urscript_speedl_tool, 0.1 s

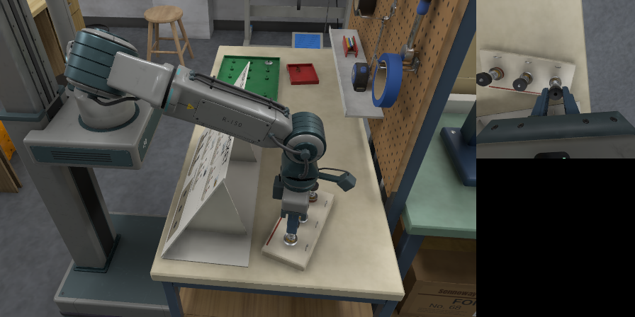R 106 633 513, 0 100 0, -21 0 -98, 25. Base. Camera 1546, -1 66 75, 100 1 0

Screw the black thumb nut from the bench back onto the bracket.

speedl(in_tool([0.000, 0.000, 0.010, 0.00, 0.00, 0.00]), a=5)
rq_move(235)
set_base([0.000, 0.000, 0.00])
